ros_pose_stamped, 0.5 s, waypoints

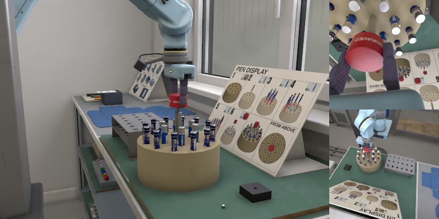R 120 -478 218, 0 0 -100, 100 0 0, 47. Camera -627 -163 350, 92 -35 -20, -36 -93 0
pose: {position: {x: 0.1199, y: -0.4778, z: 0.2177}, orientation: {x: 0.707, y: 0.707, z: -0.001, w: 0.000}}
gripper: {position: 0.0467}

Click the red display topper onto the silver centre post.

pose: {position: {x: 0.1198, y: -0.4780, z: 0.2120}, orientation: {x: 0.707, y: 0.708, z: -0.001, w: 0.001}}
gripper: {position: 0.0370}
